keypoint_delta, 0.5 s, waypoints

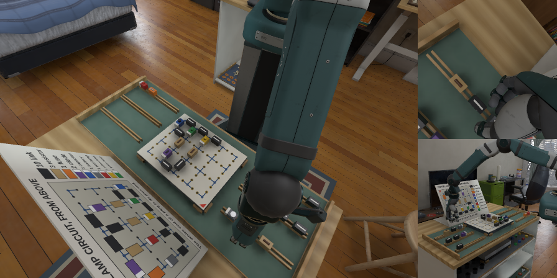R 135 500 120, 34 79 50, -45 61 -66, 15, tips 15 43 123, 23 71 100, 5 74 105. Base. Camera 599, 4 83 56, 100 -5 0

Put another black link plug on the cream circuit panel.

R501517493511499495504505491t500500500i500500500m500500500 B500500500
